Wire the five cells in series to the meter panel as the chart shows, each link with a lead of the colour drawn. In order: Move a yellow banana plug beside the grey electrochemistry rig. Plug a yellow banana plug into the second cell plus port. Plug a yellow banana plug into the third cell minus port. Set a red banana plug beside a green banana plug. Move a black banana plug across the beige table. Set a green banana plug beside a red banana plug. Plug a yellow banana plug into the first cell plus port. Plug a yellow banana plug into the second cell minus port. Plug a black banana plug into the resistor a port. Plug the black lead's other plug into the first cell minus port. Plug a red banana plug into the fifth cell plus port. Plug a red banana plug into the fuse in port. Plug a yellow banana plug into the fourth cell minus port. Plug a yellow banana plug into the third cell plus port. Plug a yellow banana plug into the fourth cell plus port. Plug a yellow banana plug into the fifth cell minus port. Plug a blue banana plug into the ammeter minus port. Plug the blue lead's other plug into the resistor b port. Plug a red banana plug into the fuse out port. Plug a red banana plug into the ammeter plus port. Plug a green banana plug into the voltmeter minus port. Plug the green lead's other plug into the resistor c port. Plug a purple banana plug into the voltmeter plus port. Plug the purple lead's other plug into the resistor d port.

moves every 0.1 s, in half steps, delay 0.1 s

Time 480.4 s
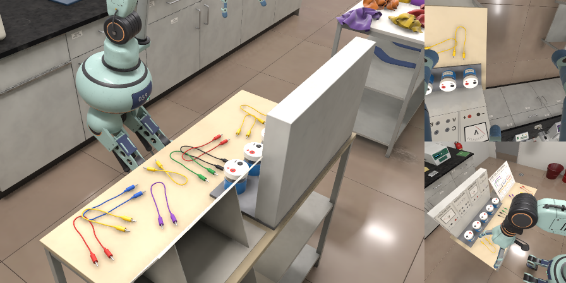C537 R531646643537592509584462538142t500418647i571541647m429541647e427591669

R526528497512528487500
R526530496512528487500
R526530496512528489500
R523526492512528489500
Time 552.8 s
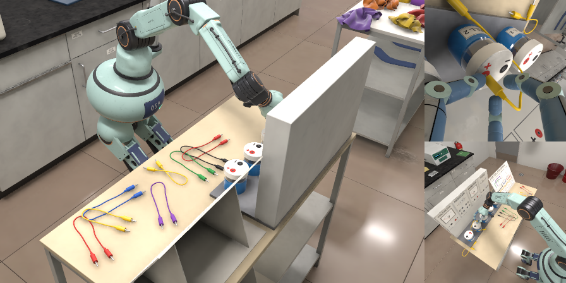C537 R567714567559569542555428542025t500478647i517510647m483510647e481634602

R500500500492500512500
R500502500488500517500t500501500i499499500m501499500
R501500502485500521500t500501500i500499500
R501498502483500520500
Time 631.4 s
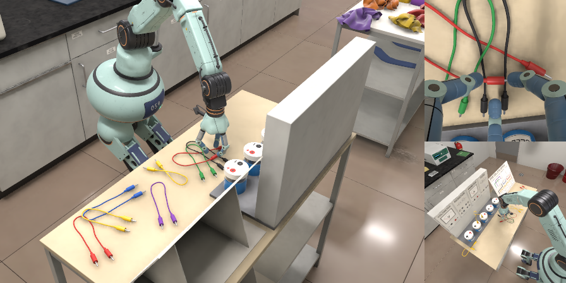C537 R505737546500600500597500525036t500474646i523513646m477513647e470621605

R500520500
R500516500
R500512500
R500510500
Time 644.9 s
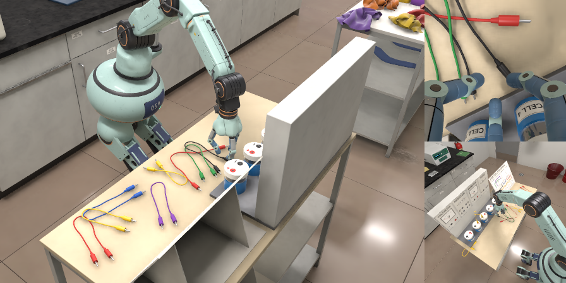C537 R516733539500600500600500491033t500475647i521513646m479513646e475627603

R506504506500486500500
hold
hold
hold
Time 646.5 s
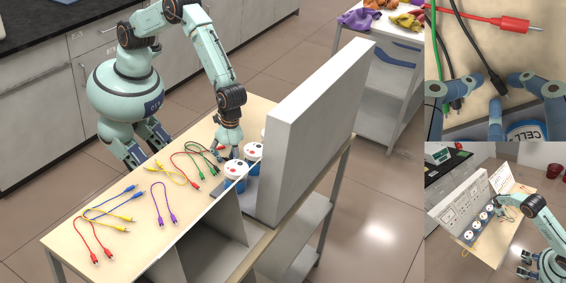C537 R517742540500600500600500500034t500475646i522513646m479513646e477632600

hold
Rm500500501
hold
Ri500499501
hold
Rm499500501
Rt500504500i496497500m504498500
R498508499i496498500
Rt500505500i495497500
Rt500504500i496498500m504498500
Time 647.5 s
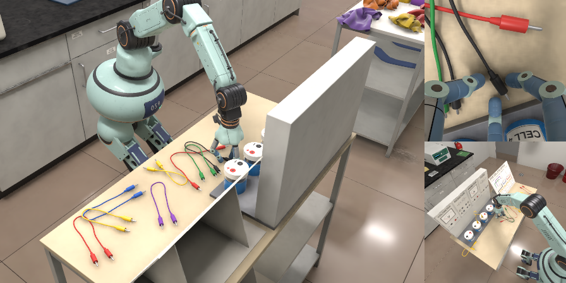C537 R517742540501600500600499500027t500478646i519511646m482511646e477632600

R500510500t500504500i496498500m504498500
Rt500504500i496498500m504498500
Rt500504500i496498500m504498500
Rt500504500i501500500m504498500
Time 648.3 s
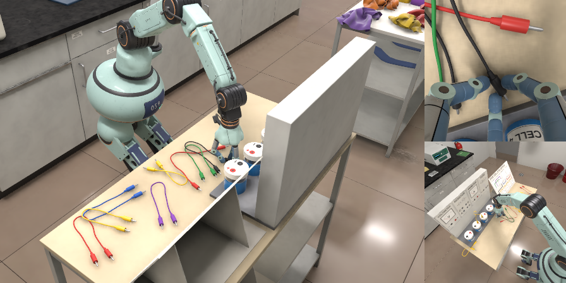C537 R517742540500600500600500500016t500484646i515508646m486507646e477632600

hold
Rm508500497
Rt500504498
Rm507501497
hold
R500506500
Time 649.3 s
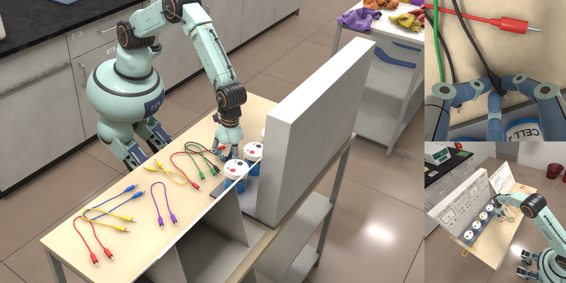C537 R517739540501600501600499502012t500487645i515508646m489506644e476630601

R511466533500476500500
R518470545500470500500
R518480549500468500500
R516490551500468500500t500504499
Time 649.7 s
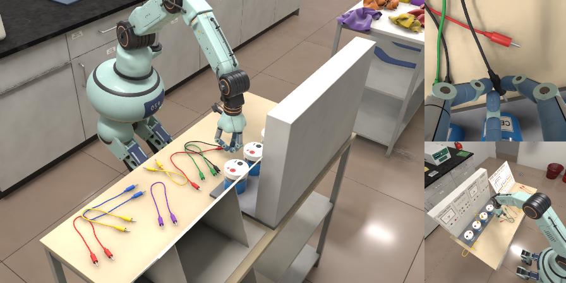C537 R520733549501600500597499523009t500488644i514508646m490502643e476624607

R512496550500468500500
R510500549502468501500
R506502548502468501500i489493494
R503504547500468500500
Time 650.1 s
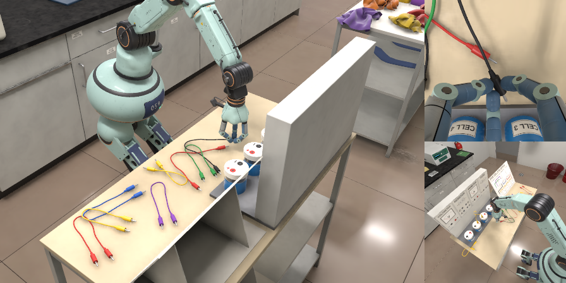C537 R523733560500600501589499545009t500489644i514509646m491502643e476620613

R501504546500468500500
R502506549500466500500
R498508549502468501500
R494510553502468501500
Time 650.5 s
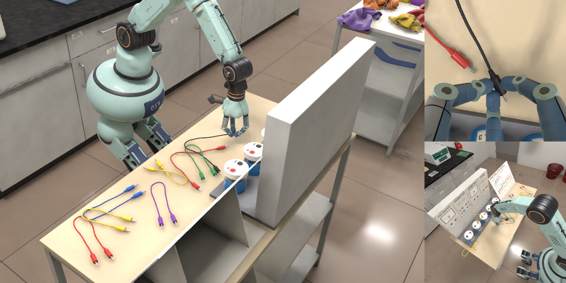C537 R523734570500600501575499566009t500489644i514509646m491502643e476616618

R490514553500468500500
R489518551500468500500
R493520544500470500500
R496522532500476500500
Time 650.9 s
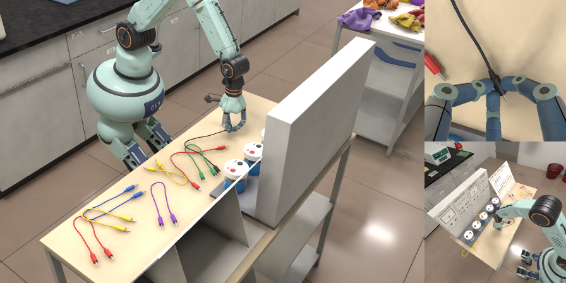C537 R521738581500600500557500582009t500489644i514509646m491502643e476614622

R498522520502484501500
R499522510502492501500
R499514504
hold
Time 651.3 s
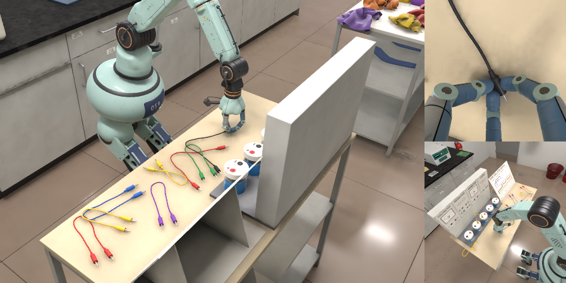C537 R521742584500600501551499586008t500489644i513509646m491502643e477615622

R500502500
R500502500500500500500
Ri490493495m506500498
Rt500500499i493495496m502502499
Rt500494501i500499499m496506502
R500500500t500490502i505502500m491509503
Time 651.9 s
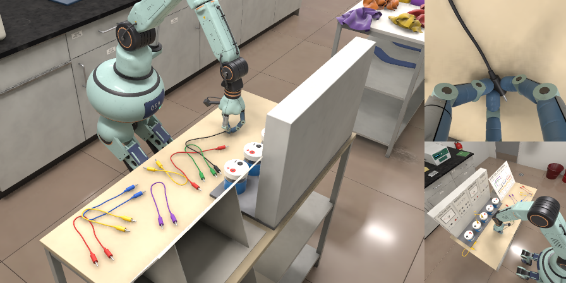C537 R521742584500600501551499586009t500488644i514509646m490502643e477615622

Rt500489503i506503501m490509504
Rt500491502i506502501m491509503
Rt500497501i503501501m496503501
Ri501500500m499501500
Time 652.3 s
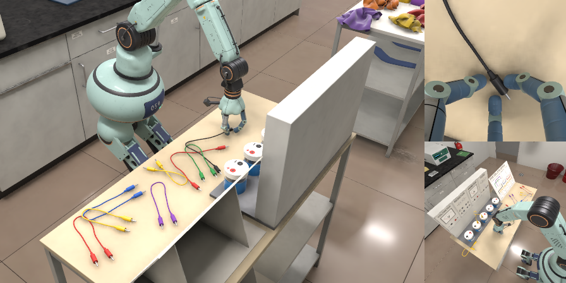C537 R521742584500600501551499586029t500477647i519511647m481511647e477615622

Rt500501500
Rt500501500i499500500
hold
R500498500
R502486501m501499500
R502472499
R499470498500510500500
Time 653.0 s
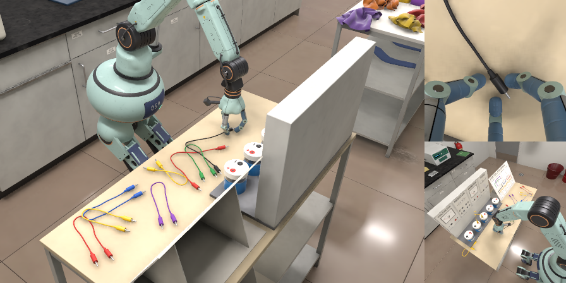C537 R521740584500600501551499586028t500478647i519511647m481511647e476613623

R495474494500520500500
R491480487500528500500
R490482478500532500500
R487484469500534500500
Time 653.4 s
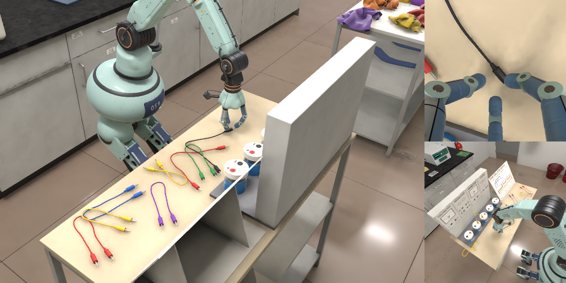C537 R520735582500600501564499577028t500478647i519511647m481511647e474611623

R485486460500534500500
R482492455500534500500
R479496454499534502500
R477496451499534502500
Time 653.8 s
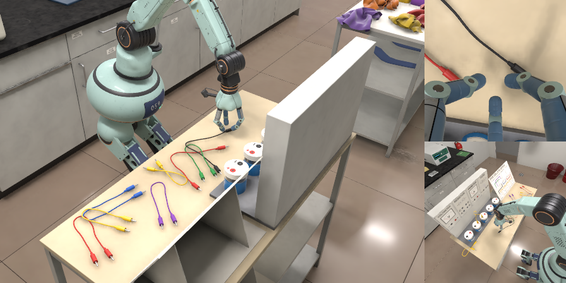C537 R516732573500600501581499558028t500478647i519511647m481511647e472612620

R478494447500534500500
R482496451500534500500
R482498455500534500500t500501500
R486498458498534499500
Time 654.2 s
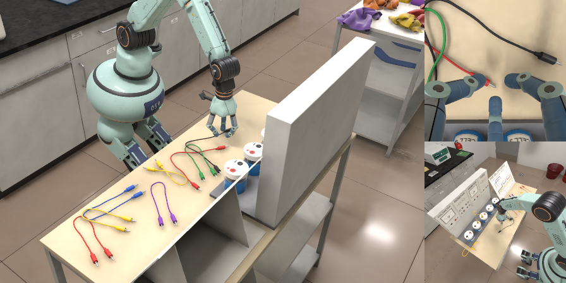C537 R512731562500600501594499535028t500478647i519511647m481511647e470614615

R488498463498534499500
R488500463499534502500
R489502461499534502500i499499500m501499500
R489502459500534500500
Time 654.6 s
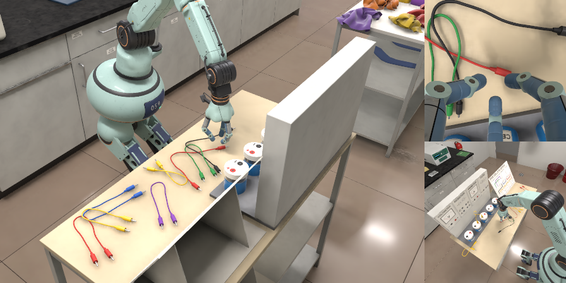C537 R509731554500600501599500510027t500479647i519511647m481511647e470617611

R489502461500534500500
R486504462500534500500
R485504460498534499500t500501499i498499499m502499499
R485504460498534499500t500501500i499500500m501500500
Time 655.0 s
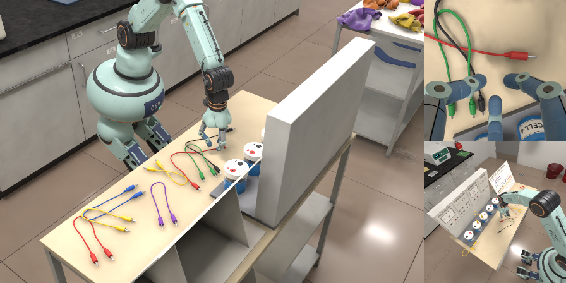C537 R506732545500600501599500484025t500479647i518510647m482510647e469620606

R484502457500534500500
R485506460500534500500
R487510460499534502500t500501500i499499500m501499500
R490512464499530502500m500499500
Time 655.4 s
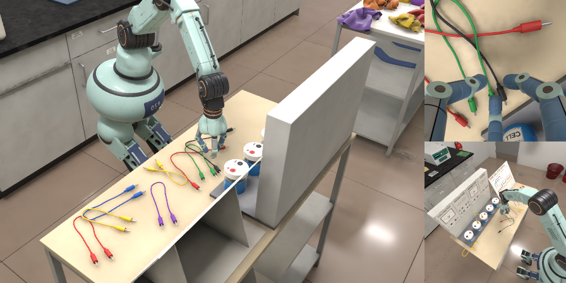C537 R503733537500600501591500460024t500480647i517510647m483510647e468624601

R490512464498528499500
R491510474498522499500
R494504486500514500500
R498502493500508500500i501500500
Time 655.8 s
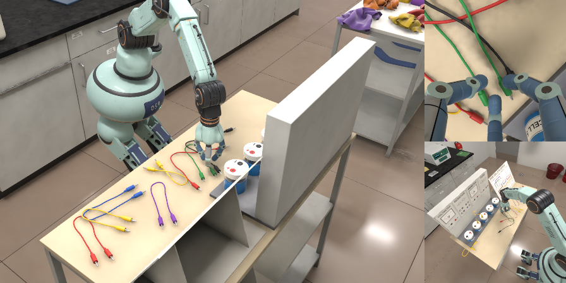C537 R501735530500600500582500443022t500481647i516509646m483509647e468628597

hold
R500500500
hold
hold
R499504502500498500500
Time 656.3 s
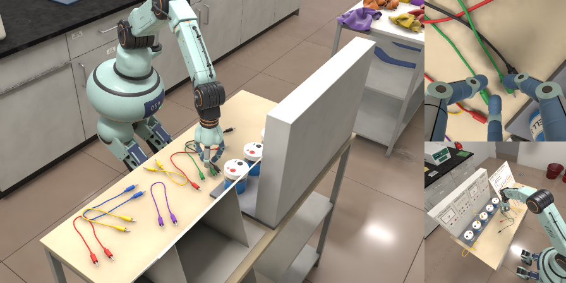C537 R500735530500600500581500441022t500481647i517509646m483509647e468628597

R496506505500494500500
R496508507500494500500
R496508505498494499500
R497510503
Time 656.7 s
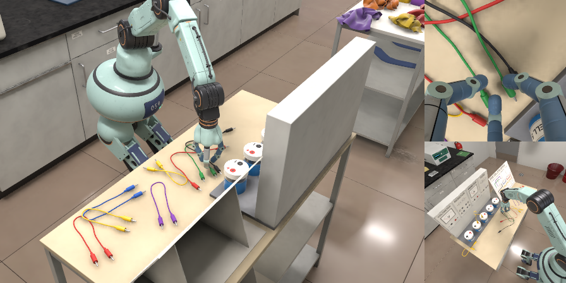C537 R500737531500600500583500445022t500481647i517509646m483509647e468628597

R499510504
R499512504
R499512504
R498512501
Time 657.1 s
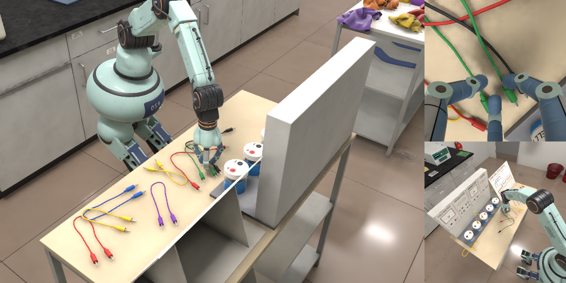C537 R499739531500600499583500445022t500481647i517509646m483509647e468628597

R500512500
R500510500
R500508500
R500506500
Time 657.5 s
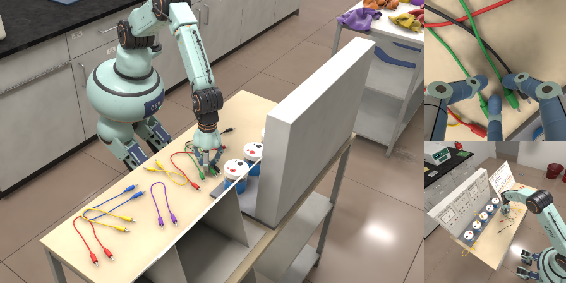C537 R499741531500600500584500445022t500481647i517509646m483509647e468629597

Ri500501500
R501502498
hold
hold
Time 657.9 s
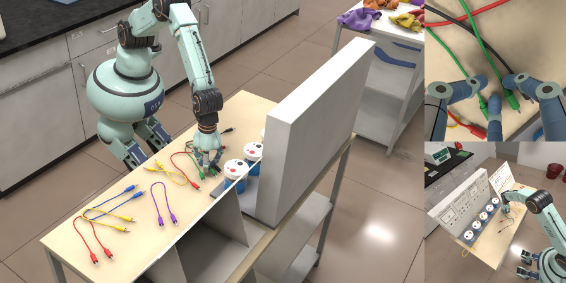C537 R499742531500600499584500445022t500481647i517510646m483509647e468629596

hold
R501500502t500497500i502501500m498502500
R503498503t500494500i505503500m495504500
R505498504t500493500i506504500m494504500
R505500504
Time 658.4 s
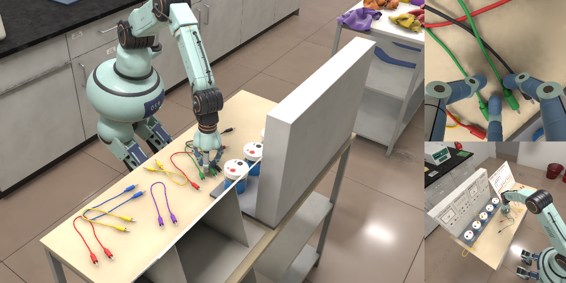C537 R500741532500600499583500445029t500477647i519511646m481511647e469629597

R505502504t500492500i508504500m493504500
R505502504t500494500m494503500
R506500502
R505500497t500501500i500501501m499500500
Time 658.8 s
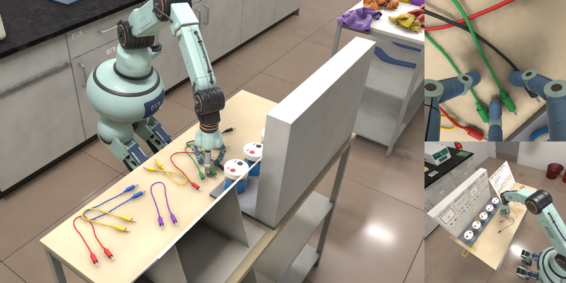C537 R501742532500600499584500445045t500469647i526515646m474515647e469629597

R504500493
R503500489t500505500i496498500m504498500
R503502484t500503499i496498499m505498499
R505502483t500507498i492495497m509495497
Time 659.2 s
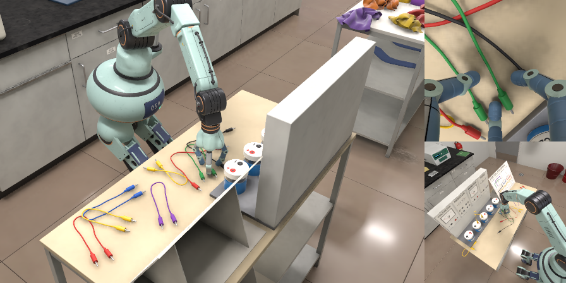C537 R502742531500600499584500445042t500472647i525515647m475514647e470631596

R507500483t500501500i499499500m501499500
R508498481t500503499i496497499m503498499
R507500485t500499501i501500501m499501501
R505500489t500503499i496498499m504498499
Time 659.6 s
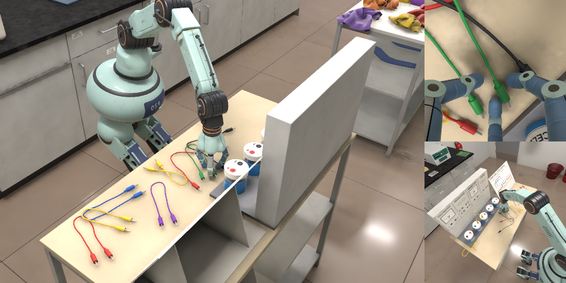C537 R503742527500600500583500445032t500475646i521512646m479512645e470634594

Rt500499500i500500501m500500501
Rt500503499i495497498m505497498
Rt500499501i502502501m498501501
hold
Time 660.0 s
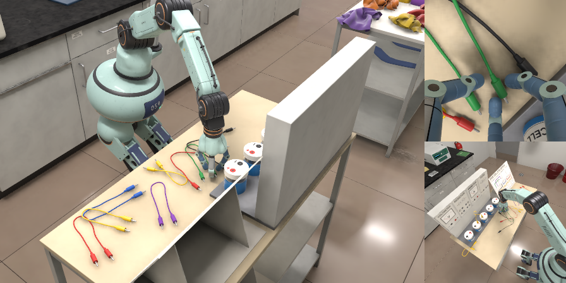C537 R504742526500600500583500445028t500476645i518510645m482511645e470635593

R500502500500502500500
R499504496502508501500i502501501m498501501
R500506492502514501500
R500506492500512500500
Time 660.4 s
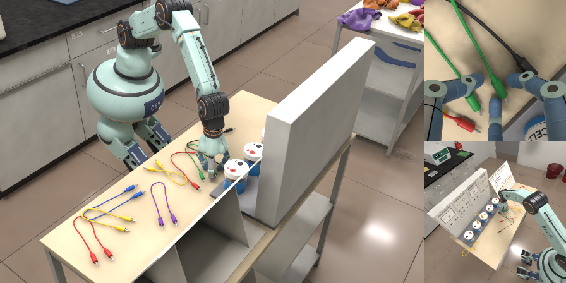C537 R504742525500600500581500442033t500475646i521513646m479512646e470636592

hold
R500506500
Rm498501501
Ri500502501
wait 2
Rt500504500i496499500m503498500
R500508500
